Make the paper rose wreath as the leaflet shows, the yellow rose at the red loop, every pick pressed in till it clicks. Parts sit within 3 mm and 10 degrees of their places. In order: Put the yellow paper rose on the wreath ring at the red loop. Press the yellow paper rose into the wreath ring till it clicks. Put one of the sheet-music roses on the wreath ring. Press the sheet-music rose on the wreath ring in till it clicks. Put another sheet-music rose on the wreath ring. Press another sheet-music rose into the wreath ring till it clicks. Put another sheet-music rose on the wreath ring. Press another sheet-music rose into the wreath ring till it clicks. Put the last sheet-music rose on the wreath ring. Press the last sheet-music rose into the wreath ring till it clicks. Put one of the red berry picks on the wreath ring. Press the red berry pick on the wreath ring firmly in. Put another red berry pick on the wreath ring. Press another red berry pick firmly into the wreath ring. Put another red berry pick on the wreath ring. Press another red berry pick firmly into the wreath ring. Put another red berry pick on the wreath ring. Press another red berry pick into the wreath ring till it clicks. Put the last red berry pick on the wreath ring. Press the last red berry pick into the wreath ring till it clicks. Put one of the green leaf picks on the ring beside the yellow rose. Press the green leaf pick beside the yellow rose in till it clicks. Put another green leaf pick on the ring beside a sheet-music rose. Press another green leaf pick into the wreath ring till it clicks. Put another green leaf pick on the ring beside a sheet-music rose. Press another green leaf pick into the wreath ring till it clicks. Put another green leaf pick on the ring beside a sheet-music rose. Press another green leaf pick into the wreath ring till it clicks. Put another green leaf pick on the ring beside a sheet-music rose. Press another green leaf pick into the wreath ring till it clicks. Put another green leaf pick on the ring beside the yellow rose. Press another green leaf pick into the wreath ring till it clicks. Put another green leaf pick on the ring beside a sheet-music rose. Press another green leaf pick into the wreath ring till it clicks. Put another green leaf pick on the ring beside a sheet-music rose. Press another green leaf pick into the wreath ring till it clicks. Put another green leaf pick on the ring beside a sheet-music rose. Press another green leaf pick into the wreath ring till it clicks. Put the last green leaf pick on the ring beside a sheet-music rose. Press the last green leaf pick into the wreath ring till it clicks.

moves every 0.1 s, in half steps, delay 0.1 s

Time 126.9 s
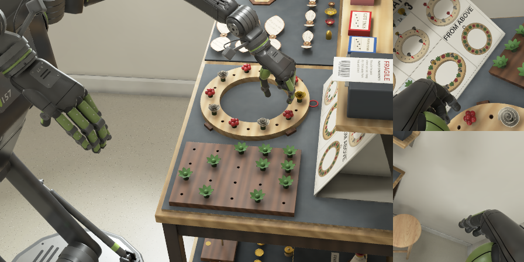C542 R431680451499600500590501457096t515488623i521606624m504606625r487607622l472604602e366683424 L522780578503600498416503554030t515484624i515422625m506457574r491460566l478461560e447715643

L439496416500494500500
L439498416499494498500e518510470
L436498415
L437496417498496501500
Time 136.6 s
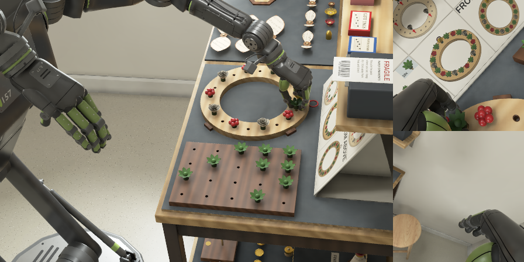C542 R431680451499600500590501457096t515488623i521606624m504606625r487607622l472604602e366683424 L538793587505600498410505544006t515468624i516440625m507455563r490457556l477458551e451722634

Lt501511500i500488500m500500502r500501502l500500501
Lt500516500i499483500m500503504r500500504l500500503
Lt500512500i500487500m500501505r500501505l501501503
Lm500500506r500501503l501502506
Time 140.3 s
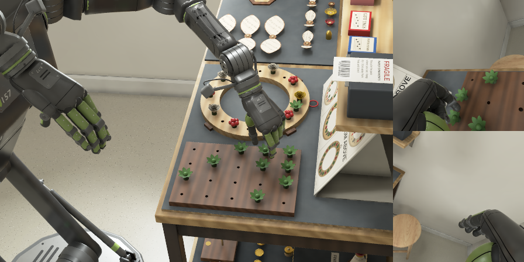C542 R430680451499600500590501457096t515488623i521606624m504606625r487607622l472604602e366683424 L512780535503600496444505583030t515484625i515422625m507456574r490460566l479461560e458720621

hold
L498498501500500500500
L498498501
L498508501
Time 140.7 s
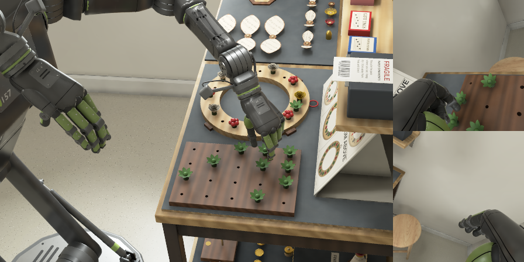C542 R430680451499600500591500457096t515488623i521606624m504606625r487607622l472604602e366683424 L512780534503600496444505583030t515484625i515422625m507456574r490460566l479461560e458720620

L498526501
L498542501e501514487
L498548501
L498540501
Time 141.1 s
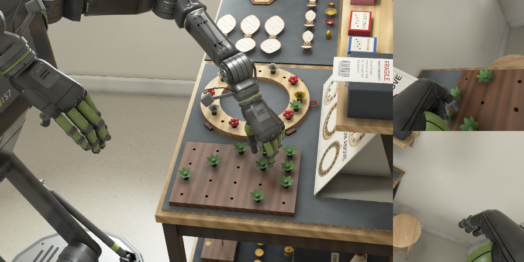C542 R430680451499600500590501457096t515488623i521606624m504606625r487607622l472604602e366683424 L512787534503600496444505583030t515484625i515422625m507456574r490460566l479461560e458722619

L498532501
L498518501
hold
hold
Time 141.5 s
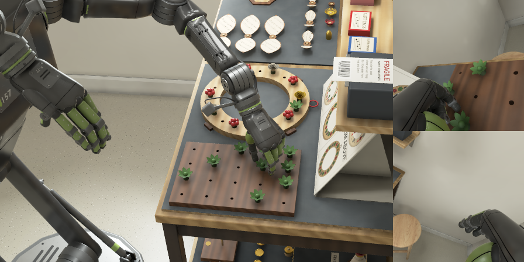C542 R430680451499600500590501457096t515488623i521606624m504606625r487607622l472604602e366683424 L512793534503600496444505583030t515484625i515422625m507456574r490460566l479461560e458725618

hold
Lt500488500i500512500
hold
Lt500488500i500512500
Lt500495500
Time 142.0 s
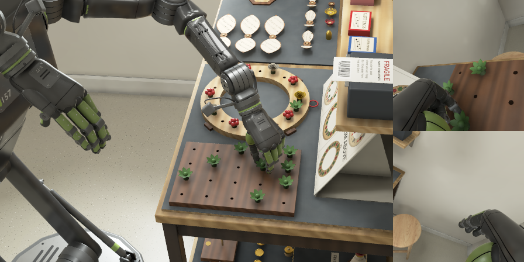C542 R430680451499600500590501457096t515488623i521606624m504606625r487607622l472604602e366683424 L512793534503600496444505583015t515475625i515432625m507456574r490460566l479461560e458725618

Lt500495499i500505499m500500499r500499499l500500499
Lt501491497i501509497m500500497r500500497l501500497
L498488501t501490497i502510497
L498470501t500502501i500497501m499500502r500500501l500500501
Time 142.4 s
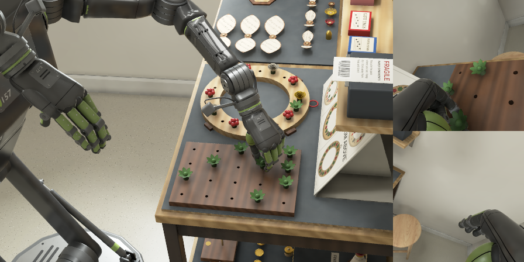C542 R430680451499600500590501457096t515488623i521606624m504606625r487607622l472604602e366683424 L512792534503600496444505583003t516467623i516440624m507456571r490460564l479461557e458725618

L494450509t500501501i500498501m499500502r500500501l500500502
L489432527t500496499i500503499m500500499r500499499l500499499
L482438554t501491498i501509498r500500497
L469466582m500500497
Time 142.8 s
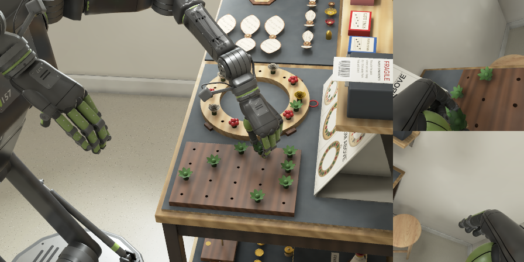C542 R430680451499600500591501457096t515488623i521606624m504606625r487607622l472604602e366683424 L510781540504600496444506583003t516466623i516440624m506456571r490460563l479460557e456720626

L464490598m500500497r500500497l501499498
L463498604t500493498m500500497r500500497l501499498e455476582
L464500603m500500497l501499498
L463498601m500500497r500500497l500500498
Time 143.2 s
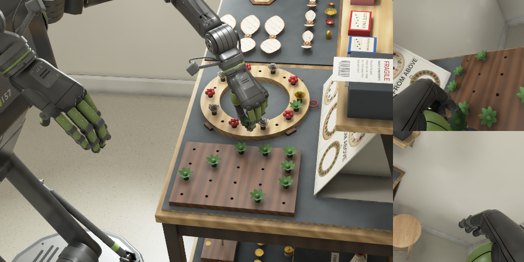C542 R430680451499600500590500457096t515488623i521606624m504606625r487607622l472604602e366683424 L503779562504600495444506583003t515466624i516440624m506456568r490460560l479459555e446715645

L463500601
L463498601t501493498m500500497r500499497l500500498
L462498602
L462498602
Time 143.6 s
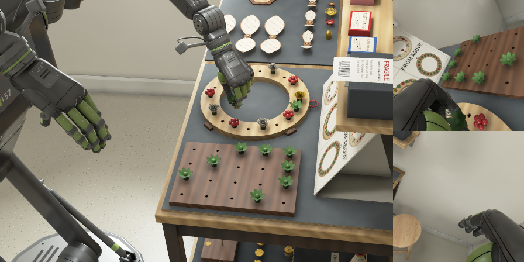C542 R431680451499600500590501457096t515488623i521606624m504606625r487607622l472604602e366683424 L496780582504600496444506583003t515466623i516440624m507456565r490459558l479459553e436710656

L463498601m500499498r500499499l500499499
L463498601501502502500
L464502598
L466512594r499499499
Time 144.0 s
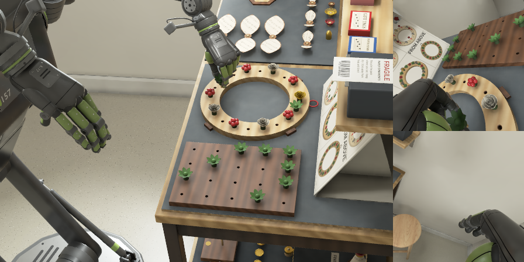C542 R430680451499600500590501457096t515488623i521606624m504606625r487607622l472604602e366683424 L488780604503600496444505583003t515466623i516440624m507455563r490458557l478458552e421703666

L474526572
L487540534
L496536508
L497518500
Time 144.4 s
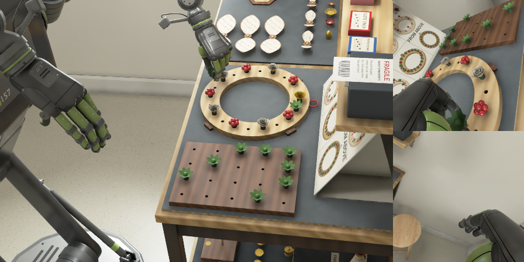C542 R430680452499600500590500457096t515488623i521606624m504606625r487607622l472604602e366683424 L484787617503600496445505583003t515466623i516440624m507455563r490458556l478458551e415699669

hold
hold
hold
hold
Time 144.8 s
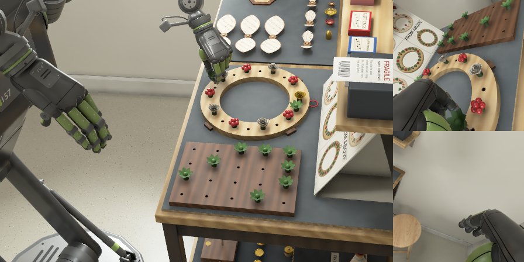C542 R430680451499600500591501457096t515488623i521606624m504606625r487607622l472604602e366683424 L484788617503600496445505583003t515466623i516440624m507455563r490458556l478458551e416700669

L498504501
L498512504
L498512504
L498510501
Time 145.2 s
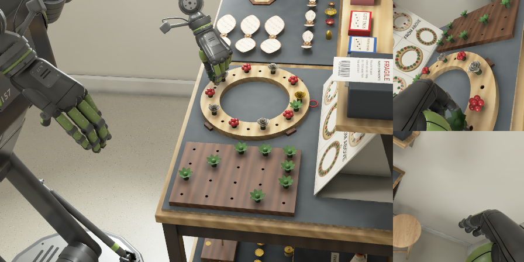C542 R431680451499600500590501457096t515488623i521606624m504606625r487607622l472604602e366683424 L484790617503600496445505583003t515466623i516440624m507455563r490458556l478458551e416700669

L499508498
L496508498
L497506500
L497502500
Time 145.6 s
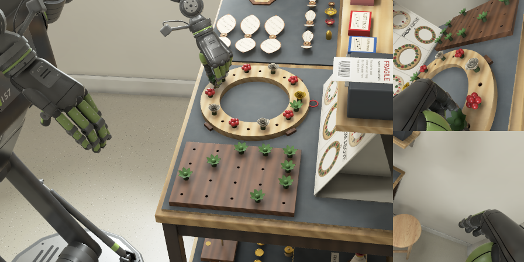C542 R431680451499600500591501457096t515488623i521606624m504606625r487607622l472604602e366683424 L484792618503600496445505583003t515466623i516440624m507455563r490458556l478458551e417701668

L499500498
hold
L497500500
L497500500
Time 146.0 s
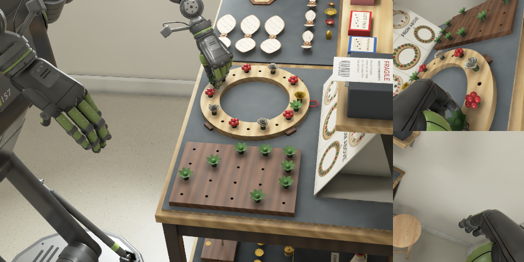C542 R431680451499600500590501457096t515488623i521606624m504606625r487607622l472604602e366683424 L484793617503600496445505583003t515466623i517440625m507455563r490458556l477458552e418701668

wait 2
Lt501495499i501505499
Lt500498500i500502500
Lt500501500i500499500
Lt500503500i500497500
Lt500505500i500495500l501500500
Lt500517500i499483500m500501505r500500503l501501503
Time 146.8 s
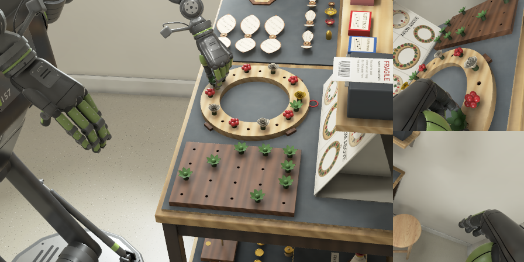C542 R431680451499600500590501457096t515488623i521606624m504606625r487607622l472604602e366683424 L484793617503600496445505583006t515468624i516438625m507455563r490458556l478458551e418702668

Lm500501506r500501504l500501503
Li499489500m500500507r500502507l501503504
Lt500504500m500500506r500500504l501502503
Lm500500505r500500504l501501503
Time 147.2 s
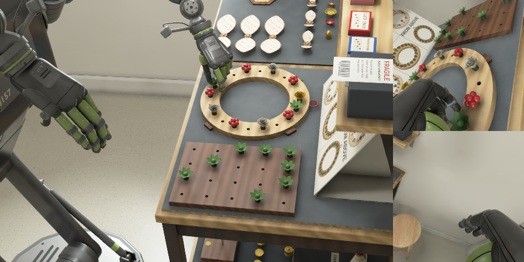C542 R431680451499600500590501457096t515488623i521606624m504606625r487607622l472604602e366683424 L484793617503600496445505583029t515483624i515422625m507456568r490459560l478460555e418702668

L497496500r500500502
L498488497m500500502r500500502l501500502
L498478497r500500502
L497470500l500500502
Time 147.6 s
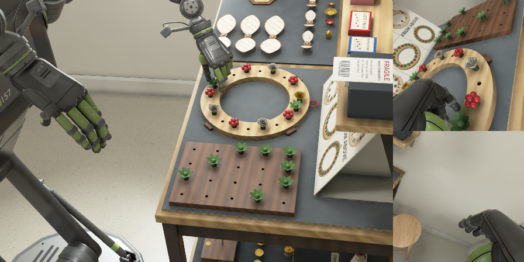C542 R431680451499600500590501457096t515488623i521606624m504606625r487607622l472604602e366683424 L484792617503600496445505583030t515484624i515422625m507456574r490459564l479461558e417701668

L492468506r500501501
L482478523r500501501e472490512
L472492537e468494513
L479500529e479496508
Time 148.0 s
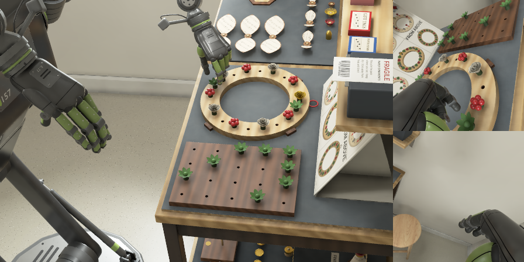C542 R431680451499600500590501457096t515488623i521606624m504606625r487607622l472604602e366683424 L482787620503600496445505583030t515484624i515422625m507456574r490460566l478461560e413699670

L489506515
L495510503498500501500
L497510500
L497506500
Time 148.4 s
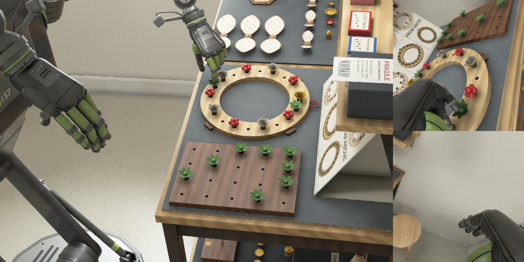C542 R431680452499600500590501457096t515488623i521606624m504606625r487607622l472604602e366683424 L479789624503600495445505583030t515484624i515422625m507456574r490460566l478461560e411699671

hold
Li500499501
hold
L497504500i500498501
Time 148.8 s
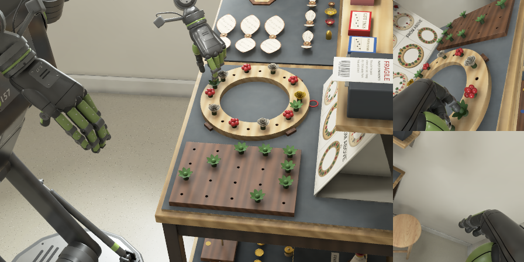C542 R430680451499600500590500457096t515488623i521606624m504606625r487607622l472604602e366683424 L479789624503600495445506583030t515484624i515423625m507456574r490460566l478461560e411699671

L497500500
L498480497
L498458490i500497500
L497452458i500500499
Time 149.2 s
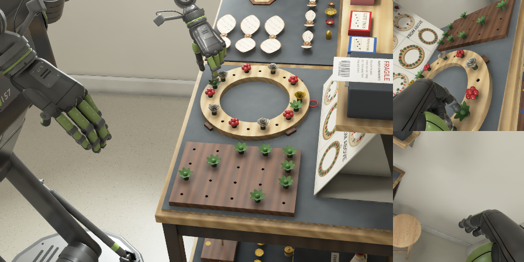C542 R431680452499600500590501457096t515488623i521606624m504606625r487607622l472604602e366683424 L479786623503600495445506583030t515484624i515421626m507456574r490460566l478461560e410698671

L498462423
L500478402i500501500
L503492396
L502498394
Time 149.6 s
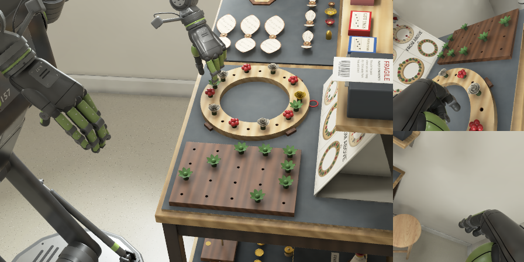C542 R430680451499600500590500457096t515488623i521606624m504606625r487607622l472604602e366683424 L480780607503600496445505583030t515484624i515422625m507456574r490460566l478461560e413698670

L500498395
L500496395502498499500
L501496397
L501496397
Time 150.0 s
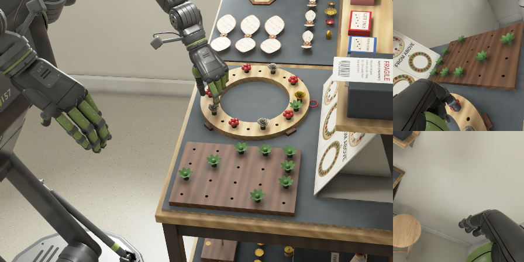C542 R431680451499600500590501457096t515488623i521606624m504606625r487607622l472604602e366683424 L480780583502600496445505583030t515484624i515422626m507456574r490460566l478461560e424705664

L501496397
L500496395499500498500
L501496397
L500498398
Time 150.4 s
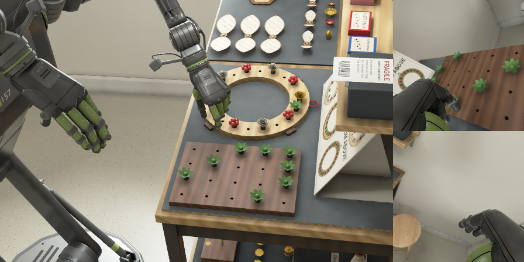C542 R431680451499600500590501457096t515488623i521606624m504606625r487607622l472604602e366683424 L481780560503600496445505583030t515484624i515422626m507456574r490460566l478461560e438715653

L501498404
L501496424e540522438
L499496450
L497498475
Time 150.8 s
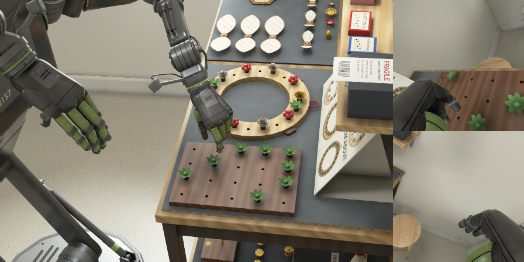C542 R431680451499600500590501457096t515488623i521606624m504606625r487607622l472604602e366683424 L482780542503600496445505583030t515484624i515422626m507456574r490460566l478461560e448723639

hold
hold
L498498501
hold
